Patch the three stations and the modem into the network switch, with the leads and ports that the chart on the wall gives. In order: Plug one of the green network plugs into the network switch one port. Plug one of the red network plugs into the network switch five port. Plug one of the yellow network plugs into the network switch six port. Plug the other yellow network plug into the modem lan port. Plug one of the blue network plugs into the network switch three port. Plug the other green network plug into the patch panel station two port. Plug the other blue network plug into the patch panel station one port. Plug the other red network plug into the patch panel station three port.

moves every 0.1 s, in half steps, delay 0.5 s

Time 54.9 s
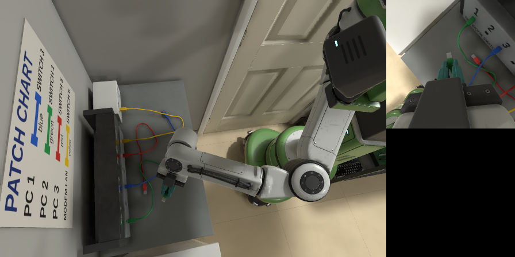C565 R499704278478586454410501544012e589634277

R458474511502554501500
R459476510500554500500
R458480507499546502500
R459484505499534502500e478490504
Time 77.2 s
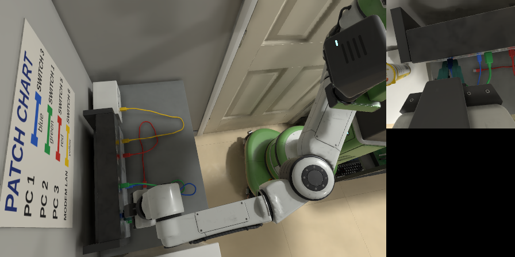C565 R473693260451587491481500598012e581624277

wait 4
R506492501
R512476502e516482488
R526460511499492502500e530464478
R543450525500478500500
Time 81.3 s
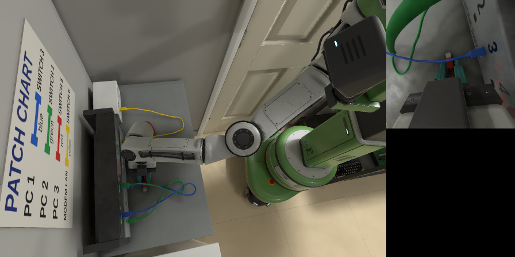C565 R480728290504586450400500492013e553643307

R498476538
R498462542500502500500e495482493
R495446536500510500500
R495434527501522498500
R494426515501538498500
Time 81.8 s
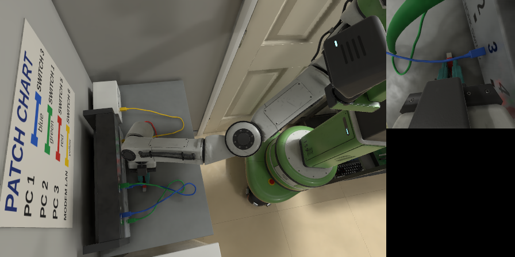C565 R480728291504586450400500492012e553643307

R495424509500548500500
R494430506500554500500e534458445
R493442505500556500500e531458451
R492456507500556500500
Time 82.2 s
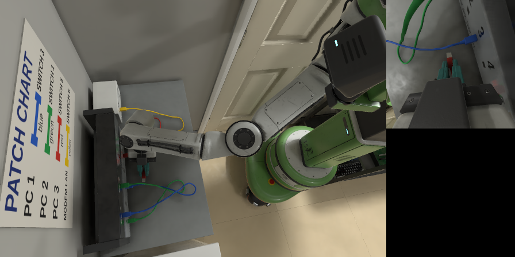C565 R479719299501586450400500498012e553639303

R492466507501556498500
R494472508500556500500
R496478507500556500500e536478467
R496482507500554500500e535478469
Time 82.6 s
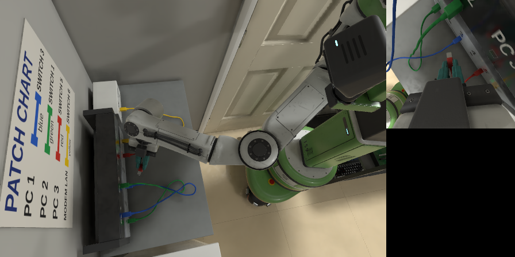C565 R478705301486586452404500528012e559633295

R495484509502554501500e535482473
R495486509502556501500
R495488509500554500500
R491492504500546500500
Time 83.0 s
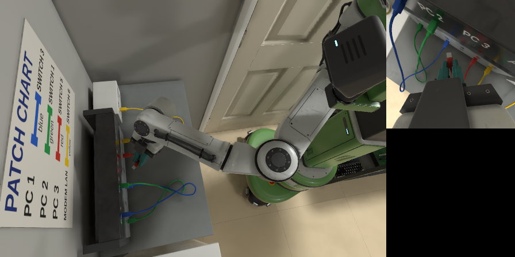C565 R476697303466586463427500568012e568626284

R485494503500534500500
R479494500500520500500
R479496500500510500500
R488498498
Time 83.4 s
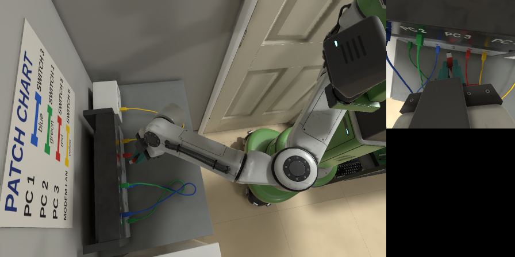C565 R475694305454586480460500592012e575623279

hold
hold
hold
hold
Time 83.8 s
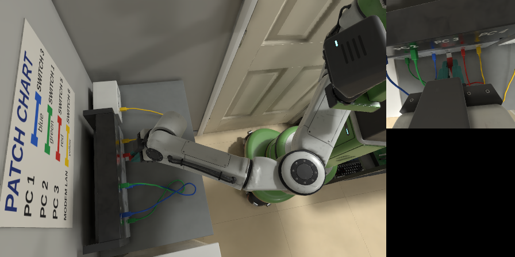C565 R472693305451586489480500598012e575623279

R494500499
R485498499502500501500e488496505
R480498499
R482498500
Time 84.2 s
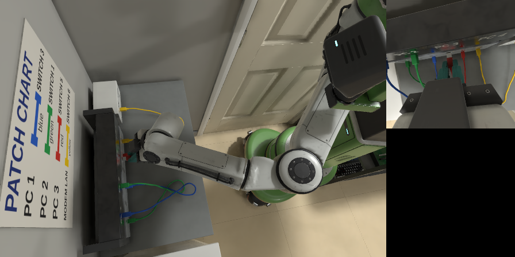C565 R471693305450586490481500598012e574623280

R483500498
R483500498499500502500
R481500497
R483500498
R493500501
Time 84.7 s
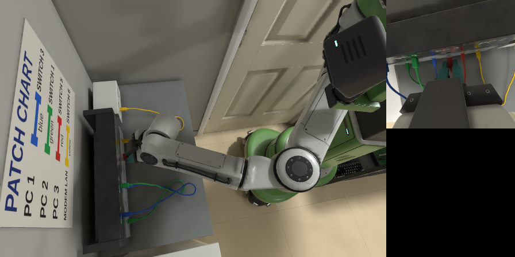C565 R468693305450586491481499598012e572623281

R504500502
hold
hold
hold
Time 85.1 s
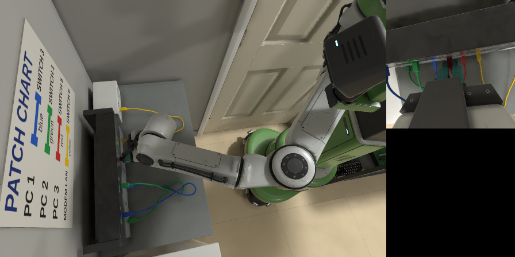C565 R466693304450586491481500598012e570623282

hold
R504500502501500498514
R504500502501500498512
hold
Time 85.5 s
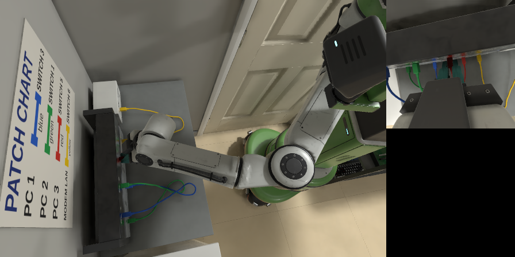C565 R465693304449586490481500598012e570623282

hold
hold
hold
R502496501
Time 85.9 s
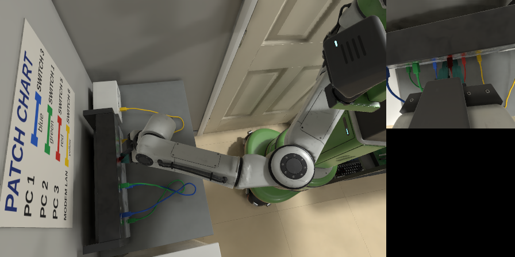C565 R465693304450586490481500598012e570623282

R508482502
R519466503
R541450508e529466475
R563440513500500500535e545458467
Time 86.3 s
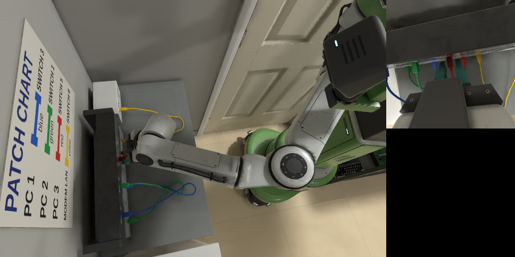C565 R465693304450586491481500598024e570623282

R585432516
R594434516e577486466
R584446513e570500474
R563458509
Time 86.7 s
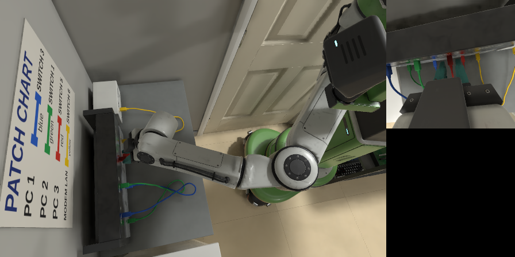C565 R468688305450586491481500598024e574619279

R535478507
R512492502
hold
hold
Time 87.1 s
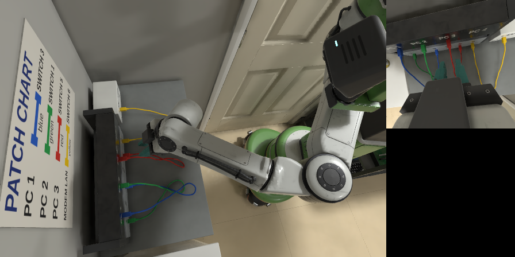C565 R483676308450586490481500598029e585614273

hold
hold
hold
hold
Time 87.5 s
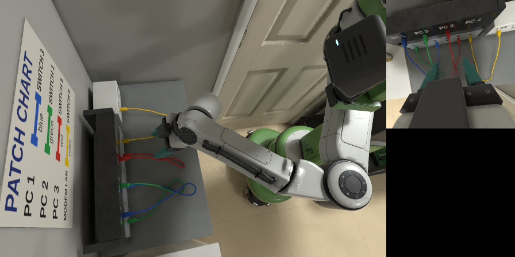C565 R492670309450586491481500598059e592614271

hold
hold
hold
hold
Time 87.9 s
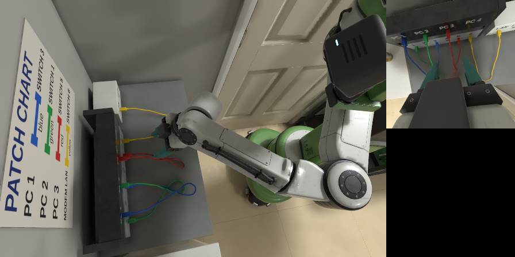C565 R492670309450586491481500598059e591614271

hold
hold
hold
hold
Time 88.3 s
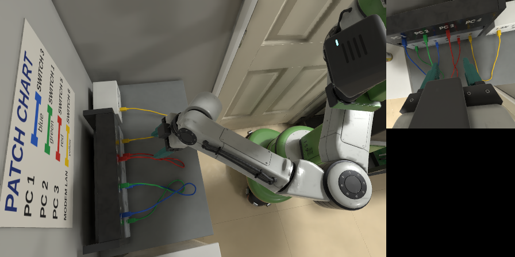C565 R492670309450586491481500598059e591614271

done
